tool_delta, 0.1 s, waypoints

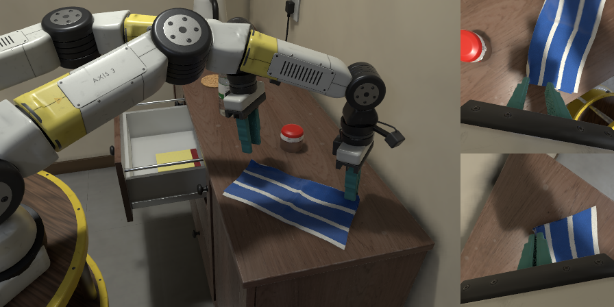R 274 618 681, 8 99 -6, -52 -1 -85, 2. L 51 573 812, 14 99 -9, -53 0 -85, 32. Camera 884, 0 60 80, 100 0 0

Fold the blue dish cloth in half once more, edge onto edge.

R500500500500500500498 L500500500500500500500
